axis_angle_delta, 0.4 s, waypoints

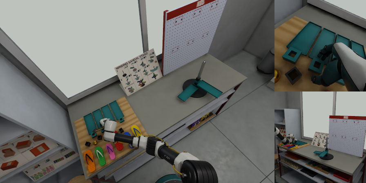R 568 -545 32, 28 16 -95, 48 -88 0, 54, tips 15 12 125, 24 81 125, 6 81 125, -10 40 66, -21 39 60. Base. Camera 173 -141 1025, 10 -60 -79, -99 0 -12

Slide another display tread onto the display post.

position: 0.0 0.0 -0.6; rotation: -0.43 -0.33 0.84 0.5; gripper: 5.2; thumb: 0.0 0.3 0.0; index: 0.0 -0.2 0.0; middle: 0.0 -0.2 0.0; ring: 0.0 0.0 0.0; little: 0.0 0.0 0.0
base: 0.0 0.0 0.0
